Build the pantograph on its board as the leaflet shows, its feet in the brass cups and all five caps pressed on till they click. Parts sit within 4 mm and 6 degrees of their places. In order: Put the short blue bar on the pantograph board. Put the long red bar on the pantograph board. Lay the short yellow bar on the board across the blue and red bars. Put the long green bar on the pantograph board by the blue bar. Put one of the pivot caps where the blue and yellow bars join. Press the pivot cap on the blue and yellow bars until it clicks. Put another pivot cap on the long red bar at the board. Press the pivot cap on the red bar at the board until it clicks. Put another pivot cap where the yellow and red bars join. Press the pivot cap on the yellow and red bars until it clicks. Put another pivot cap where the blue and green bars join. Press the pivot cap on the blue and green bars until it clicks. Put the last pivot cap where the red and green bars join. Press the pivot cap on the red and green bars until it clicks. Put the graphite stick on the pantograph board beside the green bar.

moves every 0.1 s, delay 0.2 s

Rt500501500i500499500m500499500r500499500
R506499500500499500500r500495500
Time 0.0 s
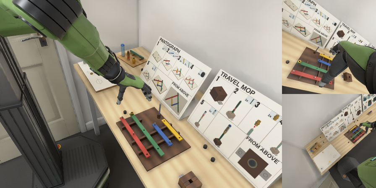C540 R494631399500600501593499536096t515488623i521606624m504606625r487607622e460528341

R515498500500498500500t500513503i500492502m500494500r500493500
R523496500500496500500t500508501i500493501m500496500r500497500
R528495499500495500500t500507500i500492500m500490500r500495500
R530492499500495500500t500509499i500490499m500488500r500488500
R530490499500496500500t500510500i500489500m500488500
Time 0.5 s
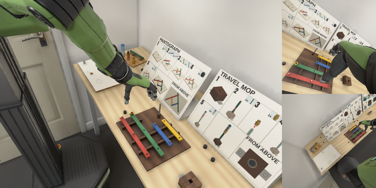C540 R503630399500600501591500541085t515498625i521596626m504599625r488600622e464524346

R530488498500496500500t500512500i500487500m500488500r500488500
R525488499500496499500t500505500i500494500m500489500r500490500
R514492499t500504500i500495500m500495500r500495500
Rt500504500m500497500r500496500
R500500500500500500500t500508500i500495500
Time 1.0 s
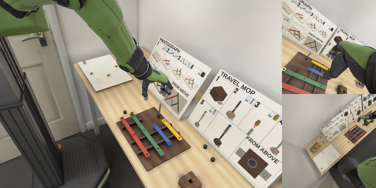C540 R516625398500600501588499547056t515511624i521582625m504581625r488582622e468517352

R499500500t500502500i500499500
Ri500499500m500499500
R503499500t500503500i500496500m500495500r500495500
R508496498500499500500m500495500
R513495497500498500500i500498500m500499500
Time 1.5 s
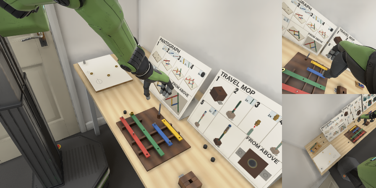C540 R517625398500600501588499547048t515515624i521577625m504578625r488579622e468517352

R515494496t501513498i500493499m500497499
R515493497500498501500t500504500i500497500m500498500
R513493497t500510498i500494499m500495499
R509494498500499500500t499494501i500503501m500500501
R504497499
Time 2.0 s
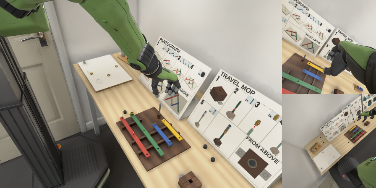C540 R524622396499600501587500550031t516526624i521570625m504573625r488575622e470515354

hold
Ri500502500m500501500
hold
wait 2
R500503500e500504500
R500509500e500509500
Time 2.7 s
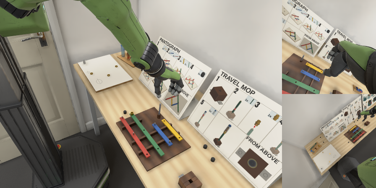C540 R525621396500600501586500550040t515520625i521575626m504575626r488575622e470515355

R500516501e500516500
R500521501e501520501
R500526501e503522503
R500528500e504522505
R501527500e503522504
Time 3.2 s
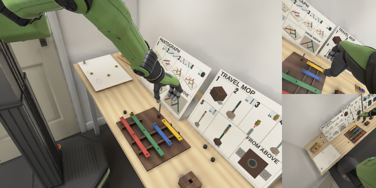C540 R525630396499600501586500550040t515520625i521575626m504575626r488575622e470523355

R501524501e501522501
R501524501e501522501
R501524501e500522500
R501525501e500522501
R501524501e500522499
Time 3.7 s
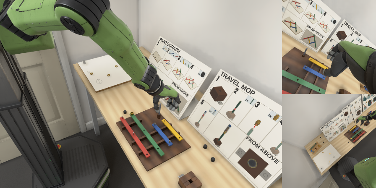C540 R525643396499600500587501550040t515520625i521575626m504575626r488575622e471536356

R501523501e500522499
R501524501e500522500
R500524501e500522500
R501524501e500522500
R501522501e499522498
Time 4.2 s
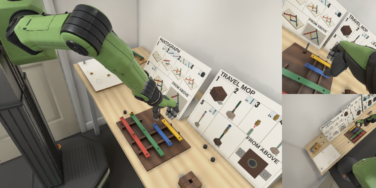C540 R525656396499600500587501550040t515520625i521575626m504575626r488575622e471548356

R501517501e497521496
R500510500
hold
hold
hold
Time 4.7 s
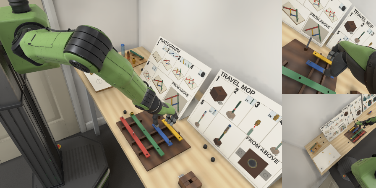C540 R525663396500600501586500550040t515520625i521575626m504575626r488575622e470556355

hold
R500500502
R500499503
R501498504
R500497503
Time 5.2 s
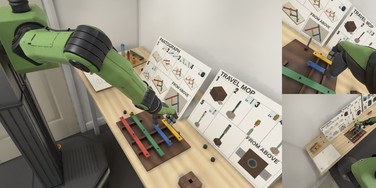C540 R525663396500600501586500550040t515520625i521575626m504575626r488575622e470556355

hold
hold
hold
R500502500
R500508501e499509499
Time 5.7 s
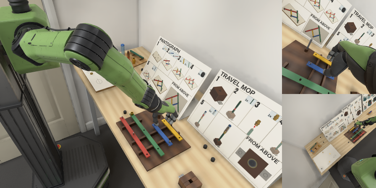C540 R525662397500600501586499550040t515520625i521575626m504575626r488575622e470556356

R500516501e499518499
R500524500e501522501
R501528500e503522504
R501527501e502522503
R501524501501499499500e501522501
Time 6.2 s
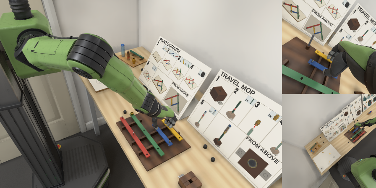C540 R525671397499600501587500550040t515520625i521575626m504575626r488575622e471564356

R501522501e499522499
R501518500e496522496
R500510501
hold
hold
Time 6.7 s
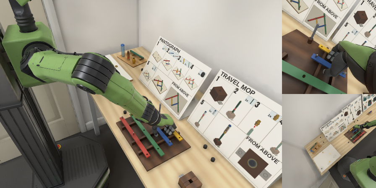C540 R525680397501600501586498551039t515520625i521575626m504573625r488575622e470575355

hold
hold
Rm500502501
R500501500
R500500500
Rm500502500
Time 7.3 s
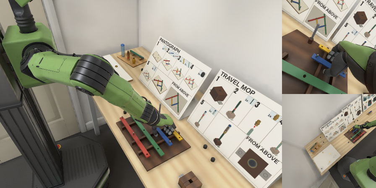C540 R525680397501600502586498551040t515520625i521575626m504574626r488575622e469575355

hold
hold
R499501500t500501500i500499500m500499500r500496500
R499502500t501508498i500495499m500498499r500493500
R498502501t502518496i500490498m500495499
R498502502t502527492i500485496m500492498
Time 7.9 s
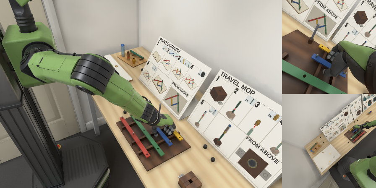C540 R525680397500600502586499551039t515520625i521574626m504575625r488573622e470575355

Rt502526491i499484496m500491498
Ri499487496m500492498r500496500
Rt503516494i499485496m500494499
Rt503517493i500484495r500494498
Rt503520492i500482495m501493499r500495498
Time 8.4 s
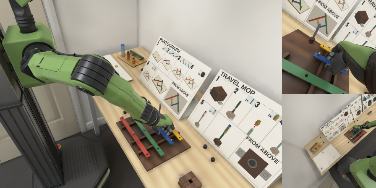C540 R524681398500600502586499551013t515538621i520565624m504567624r488567622e470575355

Rt503522491m501493498
Rt502523490i499482494r500498500
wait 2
R499499500e502496502
R499493500e502490502
R500484500e501484501
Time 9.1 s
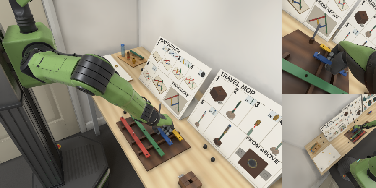C540 R524681398500600502586499551012t516537622i521564625m505565624r487565622e470574355

R500476500500500500500e499480498
R499471500e497478496
R499474499e498478498
R499476499e500478500
R499476499e500478500
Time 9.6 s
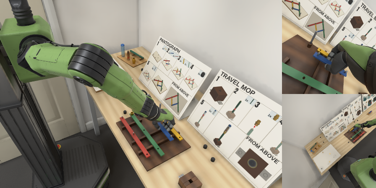C540 R525670398501600502586498551012t516537622i521564625m505565624r487565622e469564355

R499477500e501478501
R499483500e504478505
R499491500
R500498500
hold
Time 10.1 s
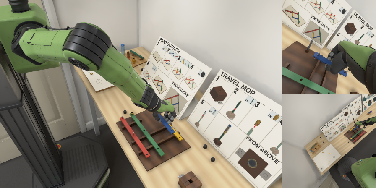C540 R524660398500600501586500551012t516537622i521564625m505565624r487565622e470553355

hold
hold
hold
R500495500e501493502
R500488500e501486502
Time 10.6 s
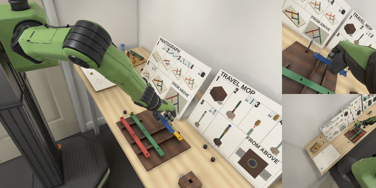C540 R524660398500600502586499551012t516537622i521564625m505565624r487565622e470554355

R500482500e500481500
R499482500e500482500
R499487500e500487500
hold
hold
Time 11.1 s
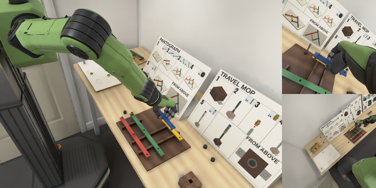C540 R524653398500600501586500551012t516537622i521564625m505565624r487565622e470546356

hold
Ri500481493m500493498
hold
B500500501
B498500506
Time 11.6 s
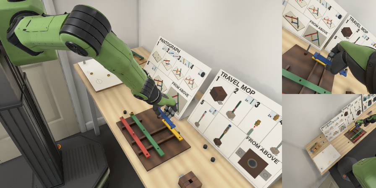C540 R524652398500600501586500551012t516537622i522564625m504564625r487565622e470546356

B496500514
B495500522
B493500529
B491500536
B489500543
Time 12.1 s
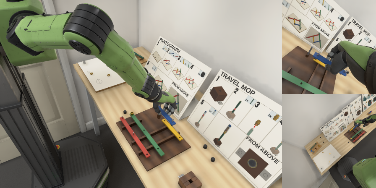C540 R524652404500600501584500555012t516537622i522564625m504564625r487565622e473546360

R500499501 B488499550
B486499556
B484499561
B483499565
B483499570
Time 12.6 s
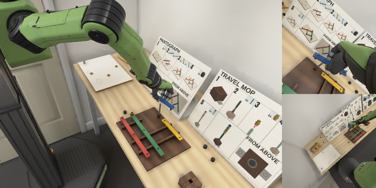C540 R523652429499600501572500569012t516537622i522564625m504564625r487565622e480546378

B481499575
R500500501 B480498578
B480498581
B480498583
B479498582
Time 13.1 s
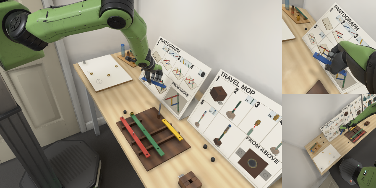C540 R511652465499600501551500586012t516537622i522564625m504564625r487565622e484545405

B479498583
R499500500500500500500 B478498584
B479498583
B479498582
B480498580
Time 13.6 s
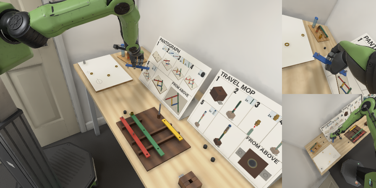C540 R486652501499600500522500598012t516537622i522564625m504564625r487565622e480545435

B481498577
B482498573
Rt502524490i498481493m500493497r501498500 B482498569
B483499564
R501499499 B485499558
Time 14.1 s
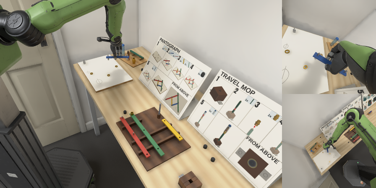C540 R455652525499600500492500600012t516537622i522563625m504564625r487565622e467545460

B487499554
B488499549
B490499542
R500500500t502522490i499482493 B492499535
B494499528
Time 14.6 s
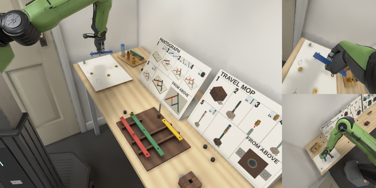C540 R429652536499600500472500596012t516537622i521564625m504564624r488564622e456545474

B495499520
R501500500 B497499513
R501500499
hold
R500500500
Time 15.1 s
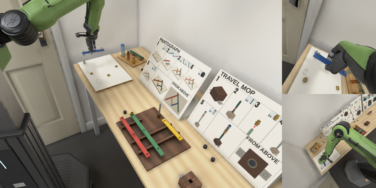C540 R419652539499600500465500594012t516537622i520564625m504564624r488564622e451546478

hold
hold
hold
R502503497500502500500 B500500500
R503507495500505500500
R505510493500506500500
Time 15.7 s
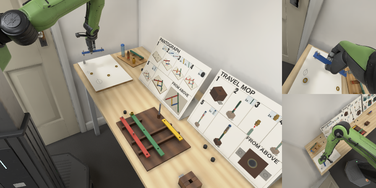C540 R419652539499600500465500594012t516537622i520564625m504564624r488564622e452546478

R506510492500506500500
R506511491500507500500
R506512490500508500500
R506512489500508500500
R505512488500509500500
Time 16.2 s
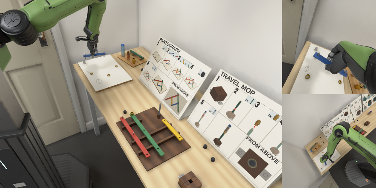C540 R423658535498600500476499597012t516537622i520564625m504564624r488564622e454550477

R505511488500509499500
R506510488500508499500
R506509489500508500500
R506509489500509500500
R506509490500509500500
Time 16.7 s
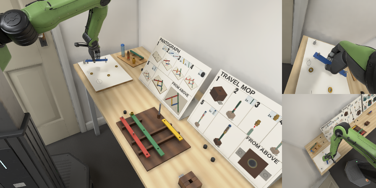C540 R426664529499600501492499600012t516537622i520564625m504564624r488564622e457555475

R506508490500508500500
R506508491500507500500
R506508491499506500500
R505506492500506499500
R504505493500505499500
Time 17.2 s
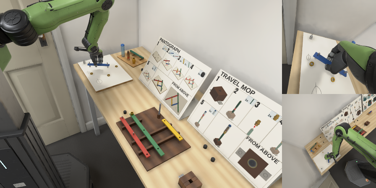C540 R430668523499600501507499600012t516537622i520564625m504564624r488564622e458558474

R502503495500503500500
R501501498
hold
hold
R497498501
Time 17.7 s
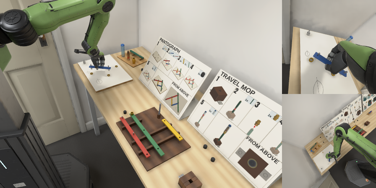C540 R432670521499600501513499599012t516537622i520564625m504564624r488564622e459559474

R495496502501500501500
R495494503501499501500t502523489r500500501
R496495504501499501500
Rt502523490r500498500
R499499501
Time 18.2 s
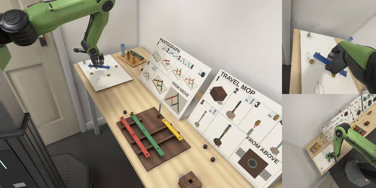C540 R430669522498600502512498599012t516537622i520564625m504564624r488565623e459558474

Rt502523489i500481493r500496499
hold
hold
hold
R500502500e500502500
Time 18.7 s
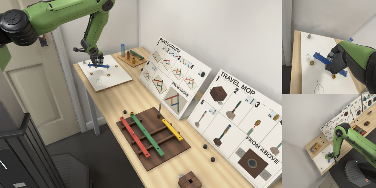C540 R430668522498600502512498599012t516537622i522563625m504564624r488564623e458558474

R500509500e500509500
R500517500e500517500
R500521500e499521501
R499520501e500520500
R499514500e500515500
R499506500
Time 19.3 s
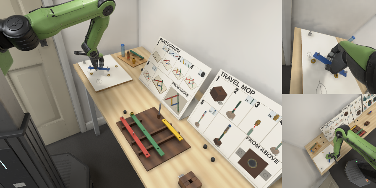C540 R430675522498600502513498599012t516537622i522563625m504564624r488564623e458566474

hold
hold
hold
R501501499
R502501499500501500500
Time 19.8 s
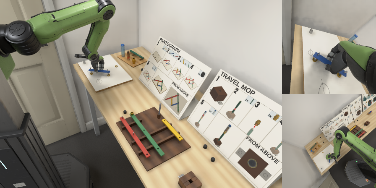C540 R429678522498600502512498599012t516537622i522563625m504564624r488564623e458567475

hold
hold
hold
R500501500e501503498
R500505499e501506498
R500508500e501509499
